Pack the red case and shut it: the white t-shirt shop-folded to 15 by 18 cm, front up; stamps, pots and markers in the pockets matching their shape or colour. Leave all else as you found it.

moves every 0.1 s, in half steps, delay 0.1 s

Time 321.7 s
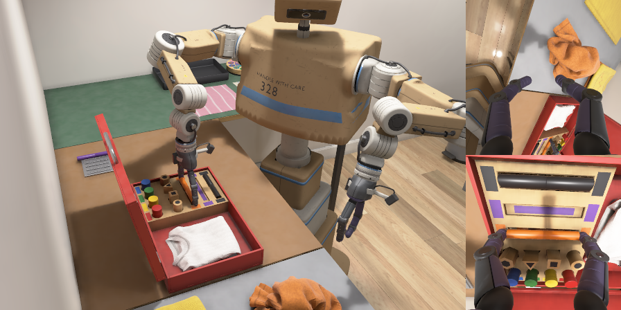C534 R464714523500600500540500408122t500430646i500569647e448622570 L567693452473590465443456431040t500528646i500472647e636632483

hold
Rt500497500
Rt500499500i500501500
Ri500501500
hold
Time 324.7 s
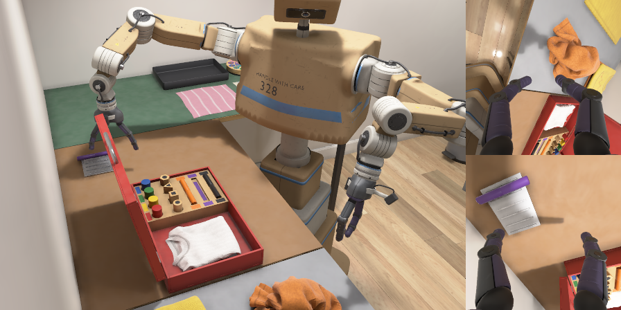C534 R397706569501600500600499504126t500425646i500574647e421618614 L566692452473590465443456431040t500528646i500472647e636632483

R441518545500462500500e494528499
R441518545498466501500e497528493
R444522542500476503500e499532486
R452526536500486503500e498540481
R464526529501492502500e498536476
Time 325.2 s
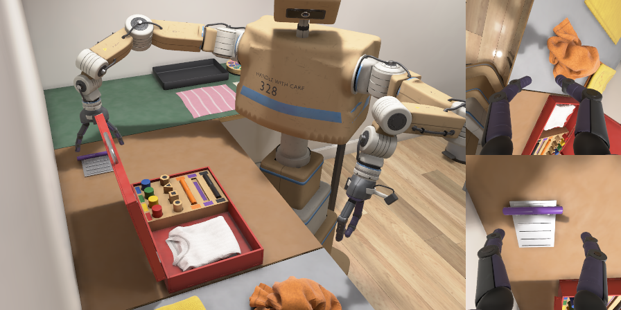C534 R382712580501600500594499533126t500425646i500574647e420624615 L566692452473590465443456431040t500528646i500472647e636632483

R476522522501496502500
R489518512
R498514504
R504508502
hold
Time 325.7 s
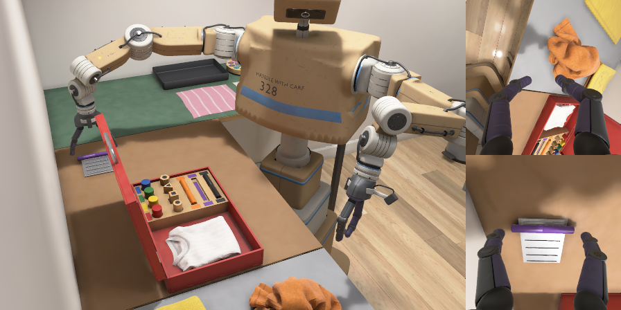C534 R376719585501600501593499537126t500425646i500574647e420630612 L566692452473590465443456431040t500528646i500472647e636632483

hold
hold
hold
R506496501
hold
hold
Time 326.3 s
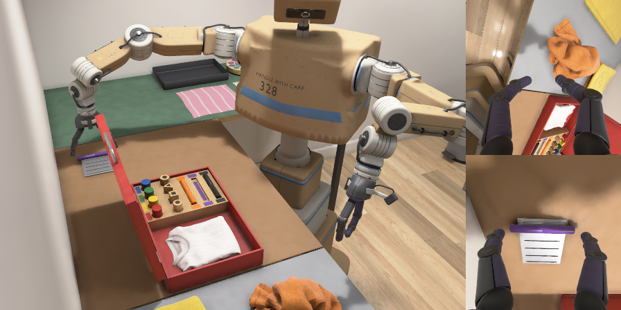C534 R376719584500600501593500537126t500425646i500574647e420631612 L566692452473590465443456431040t500528646i500472647e636632483

hold
R503500500
R501504502
R503510503
R503514503
R504514502
